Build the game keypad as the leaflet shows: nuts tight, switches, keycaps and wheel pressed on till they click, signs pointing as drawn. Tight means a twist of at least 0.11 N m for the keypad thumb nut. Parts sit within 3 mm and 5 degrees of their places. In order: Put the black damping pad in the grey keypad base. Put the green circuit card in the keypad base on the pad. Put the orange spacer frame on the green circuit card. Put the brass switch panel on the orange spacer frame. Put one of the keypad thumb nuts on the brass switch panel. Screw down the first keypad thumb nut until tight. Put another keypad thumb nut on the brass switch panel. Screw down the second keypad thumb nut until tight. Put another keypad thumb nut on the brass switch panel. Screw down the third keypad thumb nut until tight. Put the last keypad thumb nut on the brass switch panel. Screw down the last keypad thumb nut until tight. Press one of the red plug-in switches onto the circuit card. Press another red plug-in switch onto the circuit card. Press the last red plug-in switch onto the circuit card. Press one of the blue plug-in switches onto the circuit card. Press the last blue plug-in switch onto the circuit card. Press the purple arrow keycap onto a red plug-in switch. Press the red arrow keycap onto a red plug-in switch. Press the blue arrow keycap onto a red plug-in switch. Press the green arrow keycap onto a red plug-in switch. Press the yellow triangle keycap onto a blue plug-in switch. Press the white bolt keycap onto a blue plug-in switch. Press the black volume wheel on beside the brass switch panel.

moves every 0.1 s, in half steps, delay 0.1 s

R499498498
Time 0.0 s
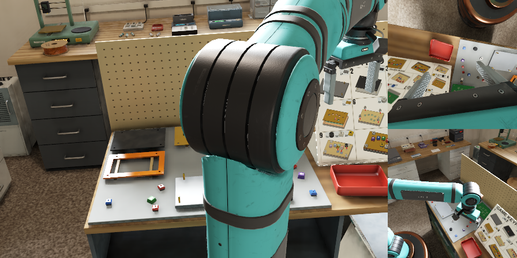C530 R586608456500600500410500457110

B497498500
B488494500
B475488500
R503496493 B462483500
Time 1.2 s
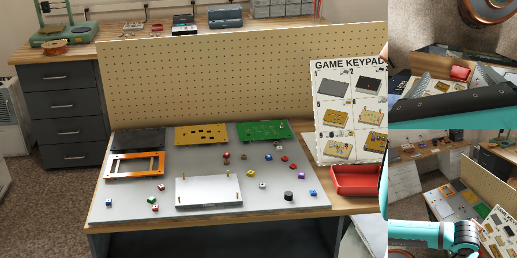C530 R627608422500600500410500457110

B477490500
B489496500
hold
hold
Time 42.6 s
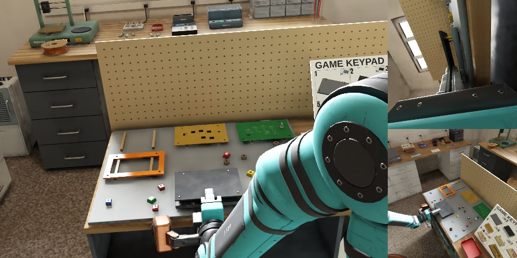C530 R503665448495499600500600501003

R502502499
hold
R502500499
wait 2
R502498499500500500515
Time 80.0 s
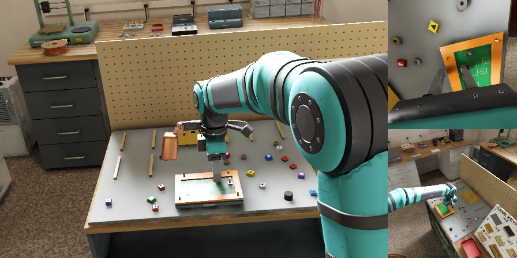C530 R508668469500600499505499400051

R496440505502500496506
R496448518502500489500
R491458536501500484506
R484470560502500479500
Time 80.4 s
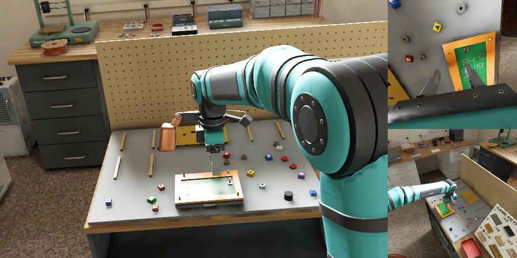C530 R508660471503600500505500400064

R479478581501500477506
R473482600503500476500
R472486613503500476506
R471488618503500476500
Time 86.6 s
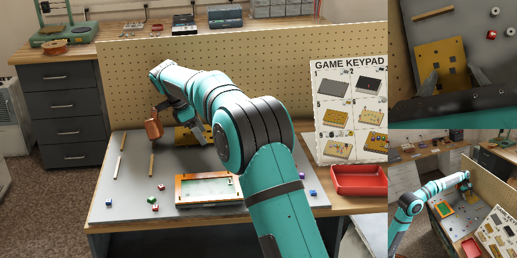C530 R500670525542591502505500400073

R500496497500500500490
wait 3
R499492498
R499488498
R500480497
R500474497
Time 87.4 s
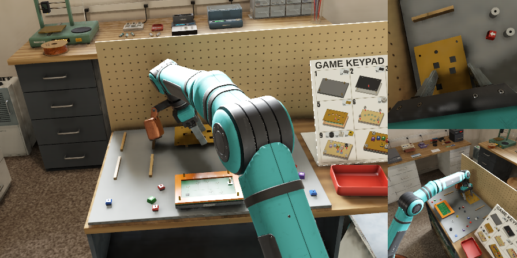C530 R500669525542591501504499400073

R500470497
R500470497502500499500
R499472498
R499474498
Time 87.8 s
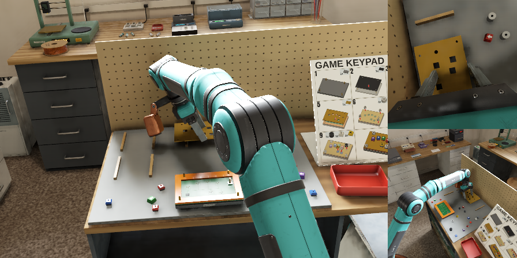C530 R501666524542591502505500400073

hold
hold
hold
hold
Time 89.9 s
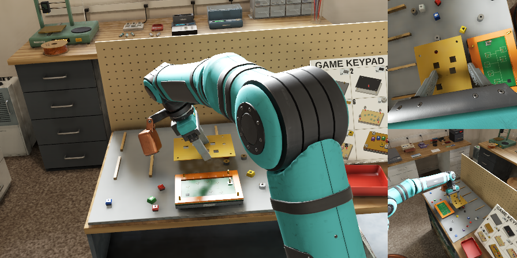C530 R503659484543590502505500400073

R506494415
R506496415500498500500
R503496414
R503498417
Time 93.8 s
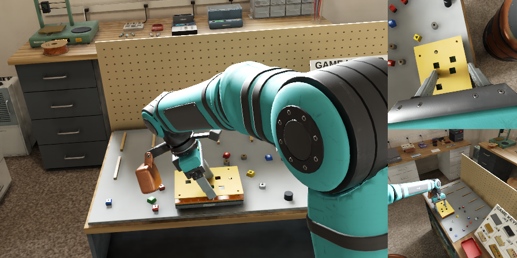C530 R505664451542591502505500400073

R500500500
R500502500
R500504500
R500504500
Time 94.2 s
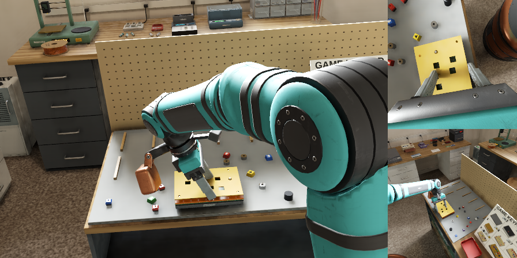C530 R505665451542591502505500400073

hold
R500500500
hold
hold
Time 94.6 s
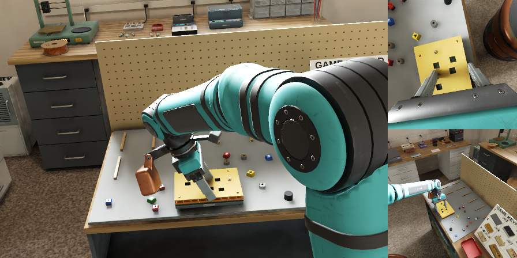C530 R505665452542591502505500400073

hold
R500498497
hold
R500500497
R499502498
hold
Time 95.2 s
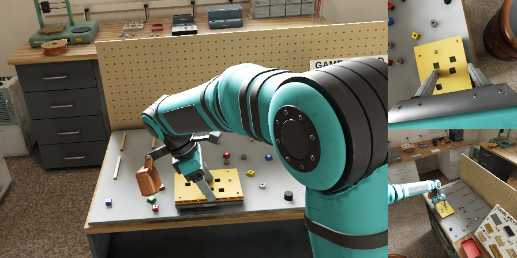C530 R505666451542591502505500400073

R500502500
hold
hold
R500502500503500500514
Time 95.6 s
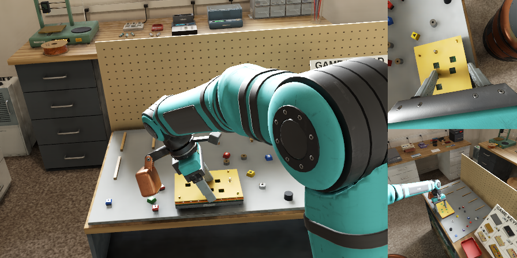C530 R505666451542591502505500400073

R500502500503500500504
hold
hold
hold
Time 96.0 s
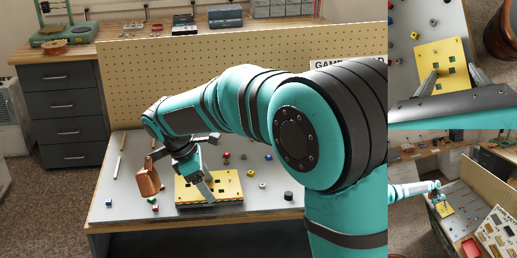C530 R504667452542591502505500400077

hold
hold
R502484499
R502470499498498501495
R500460503498488504500
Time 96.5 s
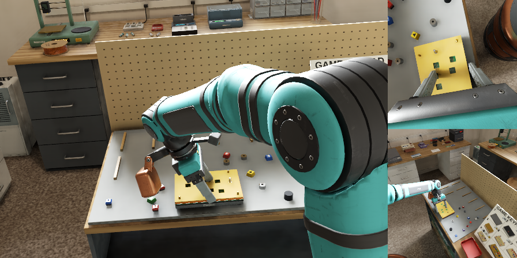C530 R504665452542591503505500400072

R500456507496476508494
R501458519496466512500
R504460527495460513495
R505464535496456515500
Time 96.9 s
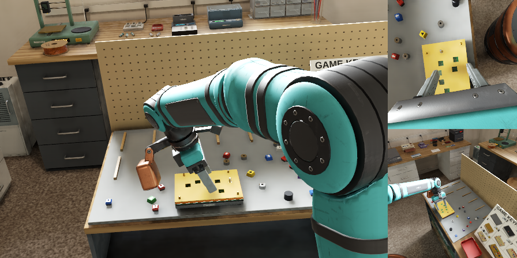C530 R505659454536593506520499402061

R507468541494454516495
R508472546494454516500
R510476549494454516495
R510480549494454516500
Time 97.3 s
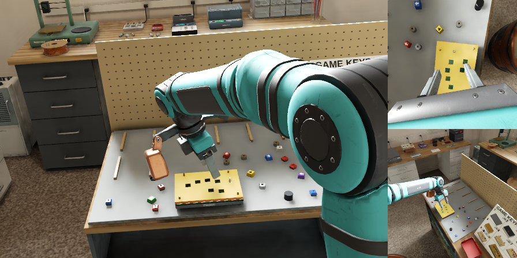C530 R505655459528596510540498408051

R510486549496454515497
R511492546494454512500
R511496544493454510497
R513500540490454507500
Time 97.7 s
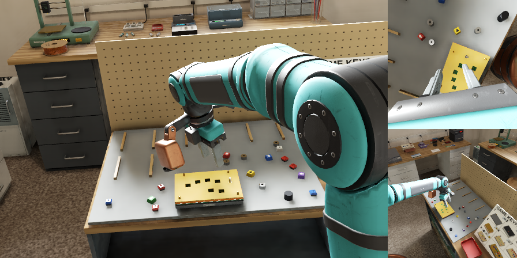C530 R507654468516598513564499423045

R515502538490454507497
R517504537491454504500
R518508536491454504497
R517514537491454504500
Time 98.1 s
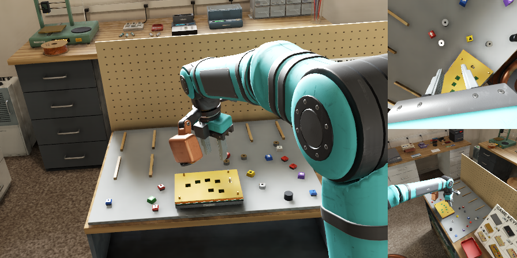C530 R509654474510599510581498441039

R518516539491452504500
R517516537491452504500
R519518538491452504495
R518520539491454504500
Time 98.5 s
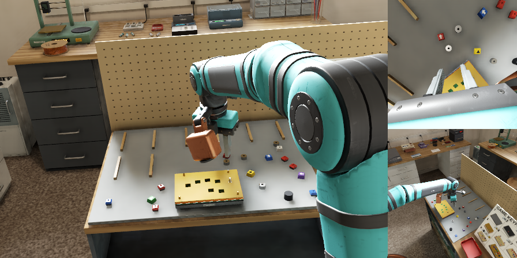C530 R512657479506600508592497461034

R516524540491454504497
R516530540491454504500
R519532538492456506500
R518530532493462505500
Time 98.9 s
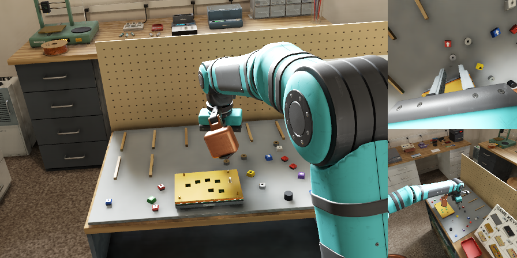C530 R515662486502600503599498488031

R512524524495472503500
R508512514497482502500
R503506505498492501503
hold
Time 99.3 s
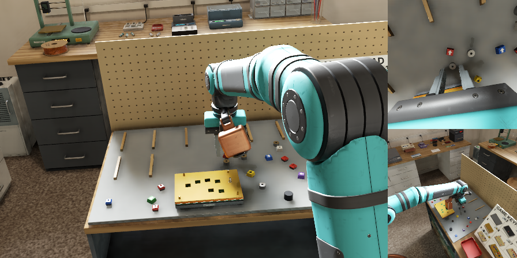C530 R517665489500600500600500500034

R500498497500498500496
hold
hold
hold
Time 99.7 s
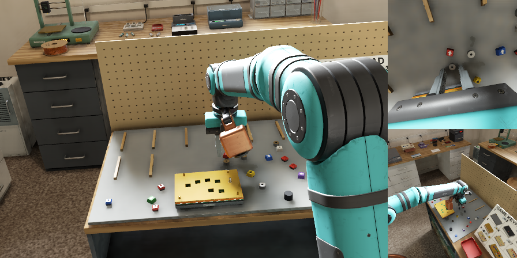C530 R517665489500600500600500501030

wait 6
R499502498500508500500
R498506497500516500503
R498514497500528500500
R499520496500536500500
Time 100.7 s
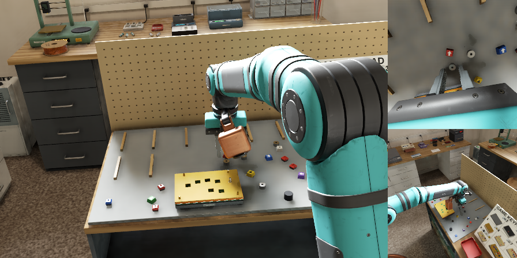C530 R517666489500600500600500495033

R499524496500542500495
R500526497500542500494
R499522498500538500500
R498516497500530500500
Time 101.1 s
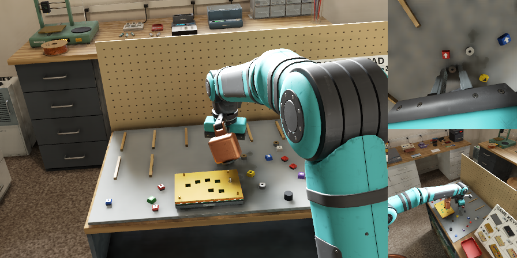C530 R516670489500600500596500473027

R498510497500520500500
hold
hold
hold
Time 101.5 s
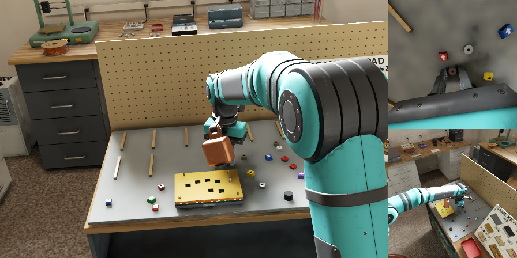C530 R516672489500600500594500465027

hold
R499496498500500500497
hold
R499496498500500500497
hold
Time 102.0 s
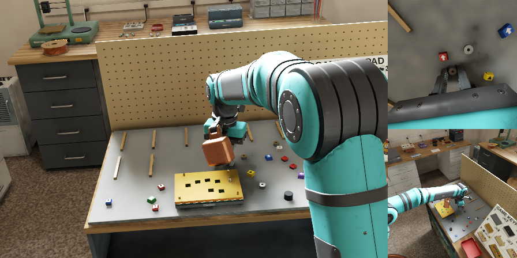C530 R516672489500600500594500465024

R500498497502500499497
hold
R500498497500500500497
R499496498500500500500
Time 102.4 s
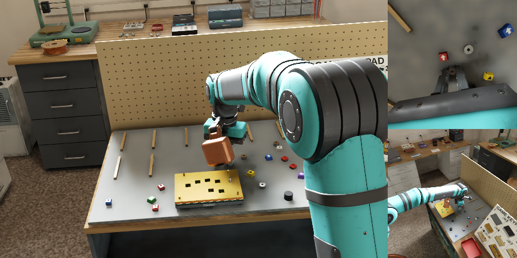C530 R516672489500600500594500465018

hold
hold
hold
R500498497
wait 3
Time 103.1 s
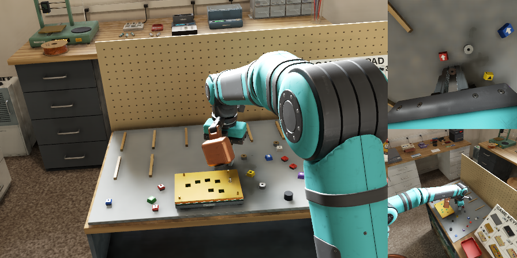C530 R516672489500600500594500465017

R500480497
R502462499
R502442499
R500434500500498500500
R492444496500488500500
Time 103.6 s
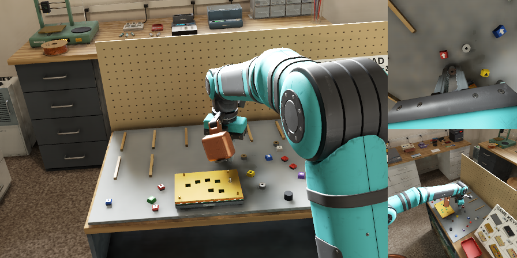C530 R516666489500600500594500465017

R481462487500478500500
R463478472500468500500
R444486459500464500500
R427488446500462500500
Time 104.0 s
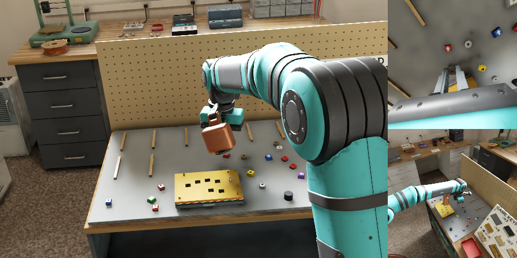C530 R512661486500600500598500478017

R414492438500460500500
R411494433500460500500
R411496433500460500500
R414500438500462500500
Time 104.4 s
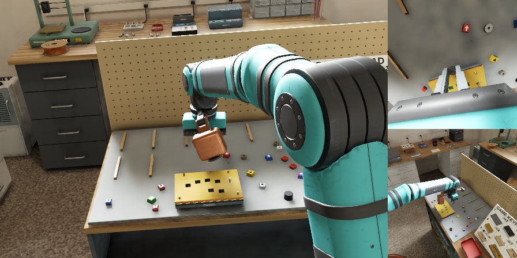C530 R499660477500600500600500499017

R422500445500462500500
R436504455500468500500
R453510465500474500500
R474508477500482500500
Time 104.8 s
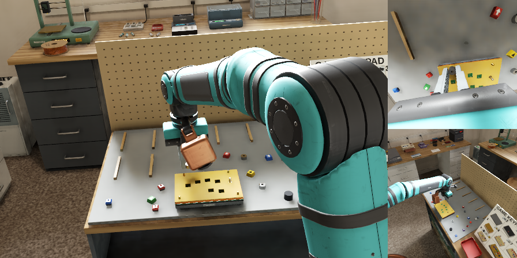C530 R489661469501600500599499517017

hold
R497500495
hold
hold
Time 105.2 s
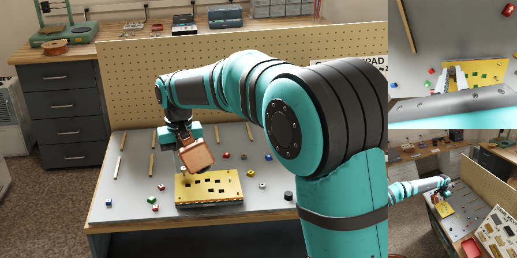C530 R487662468501600500598499522017

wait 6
R499502498500500503500
R499506498
R499508498
R499508498
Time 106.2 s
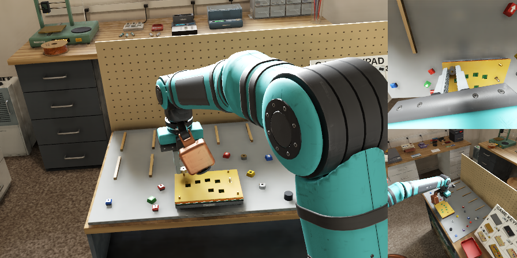C530 R487663468500600500598500522017

R500506497
R500504497
R500504497
R499504498
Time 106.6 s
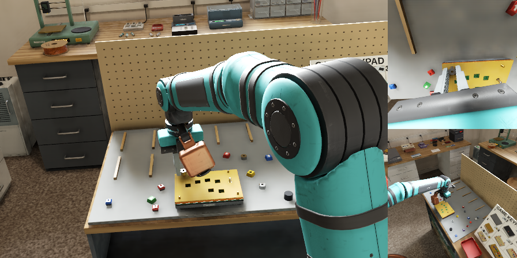C530 R487664468499600500598500522017

R499504498
hold
hold
hold
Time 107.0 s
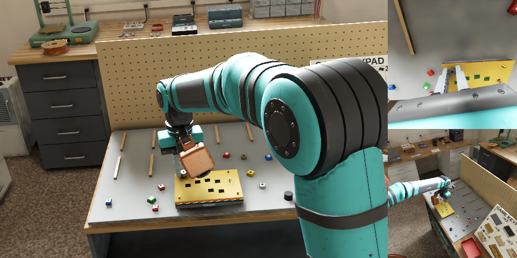C530 R487665468500600500598500521017

R499498498
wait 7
R499500498
R499502498
hold
hold
R499502498500520500500
R498502497500544500500
R496502498500578500500
R496502498500606500500
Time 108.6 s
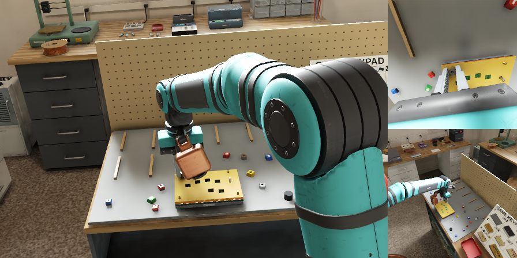C530 R487665468500600500600500510018

R496502498500624500500
R496502498500634503500
R496500498500638503500
R496498498500638503500
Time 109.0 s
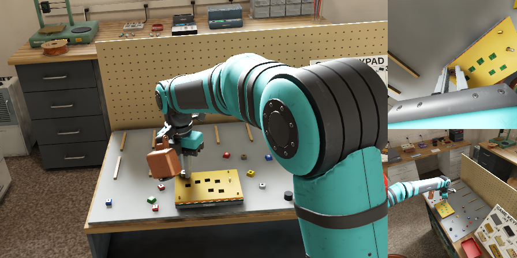C530 R486666468500600500581500441017

R496498498501638502500
R496498498501638502500
R496498498501638502500
R497500500501638502500
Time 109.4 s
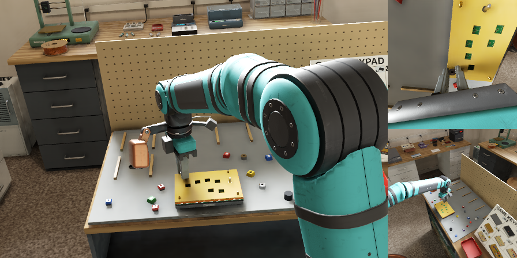C530 R486666468501600500530500405017

R499498498501638502500
R499498498501638502500
R500498497501638502500
R502498499500638503500
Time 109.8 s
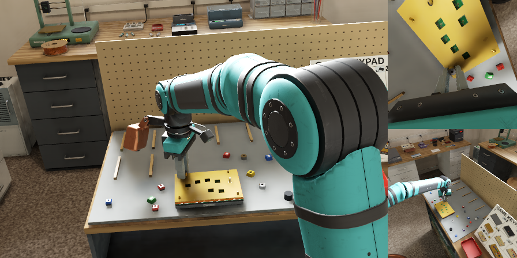C530 R486666469500600500451500413017

R500498497498638501497
R502498496498638501500
R502498496500638500500
R502498496500638500500
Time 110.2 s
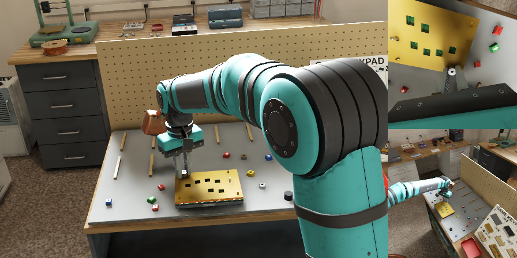C530 R487666469499600500405499468016

R502498496500638500500
R502498496500638500500
R501498494500638500500
R501498494499638498500
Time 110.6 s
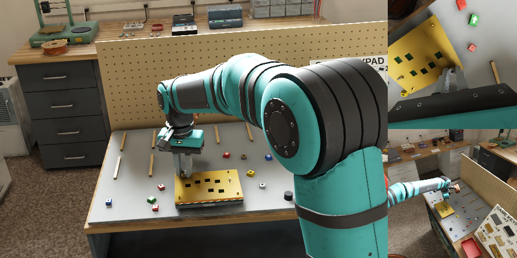C530 R487666469499600501408499539016

R501498494497638500500
R498498494497638500500
R498498494498638501500
R498498494498638501500
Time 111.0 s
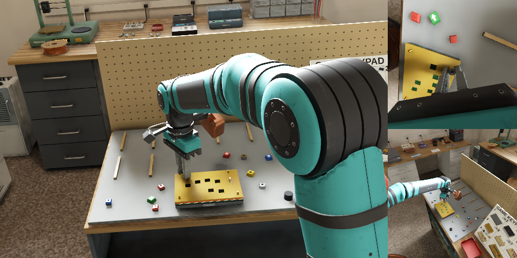C530 R488666469499600500457499590016

R498498497498638501500
R498496497498638501500
R498496497497638500500
R498496497497634500500
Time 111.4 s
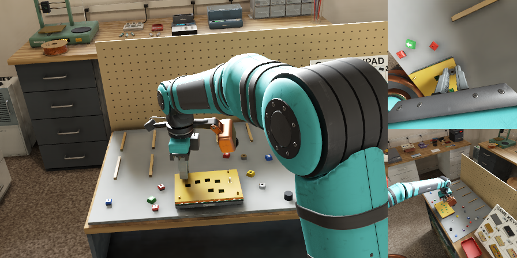C530 R488666468500600501528499596016

R498496497498618501500
R498496497498594501500
R498496497500562500500
hold
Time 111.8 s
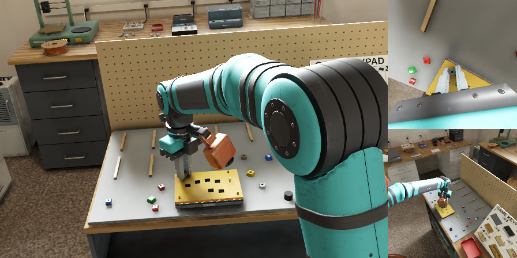C530 R487666468500600500572500569016

hold
hold
hold
hold
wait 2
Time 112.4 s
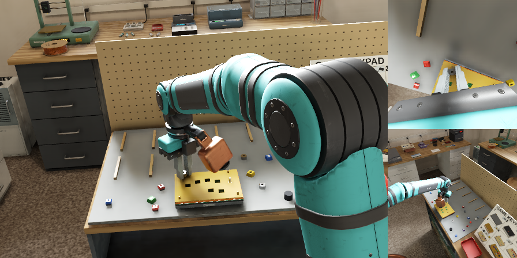C530 R487666468500600500578500562016

hold
hold
hold
R499496498501500502511
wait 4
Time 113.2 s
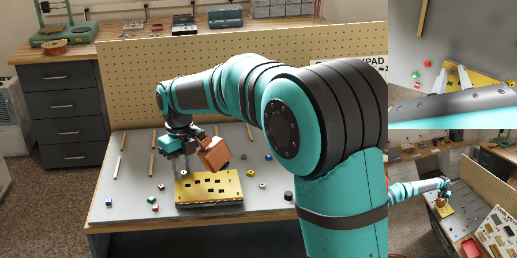C530 R487666468500600501578500562027

hold
R500498500500480500500
R500498500500456500500
R500498500500422500500
R500498500500396500500
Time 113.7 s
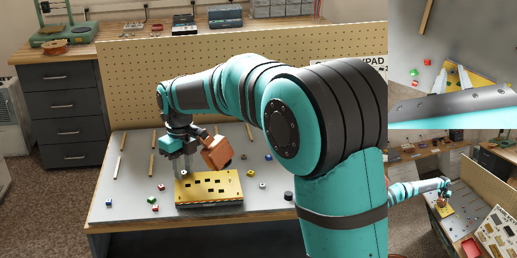C530 R487666468500600500566500575027

R499498498500378500500
R499498498500368500500
R499496498502366499500
R500496500502364499500
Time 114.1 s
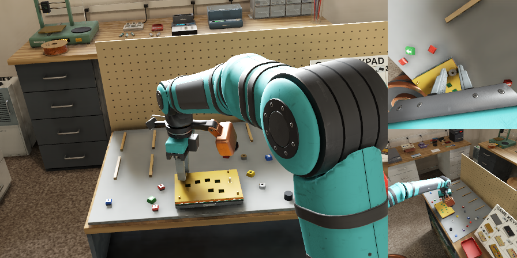C530 R487666468499600500506500600027

R502496499502364499500
R502496499500364500500
R500498497500364500500
R500498497501364502500
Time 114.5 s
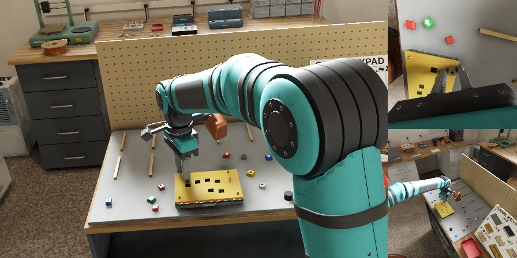C530 R487666469500600500438500579027

R500500497501364502500
R502498499501364502500
R502498499501364502500
R500498500501364502500
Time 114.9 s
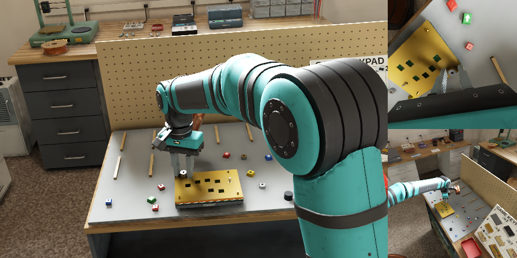C530 R487666469500600500402500518027

R499498498501366502500
R499498498501366502500
R500498497500364500500
R502498499502364499500
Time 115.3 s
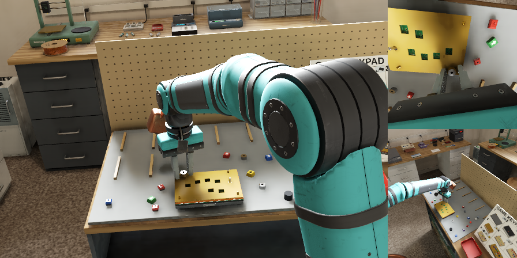C530 R486666469500600500414499448027

R502498499500364500500
R502498499501364502500
R502498499500364500500
R502498499500364500500
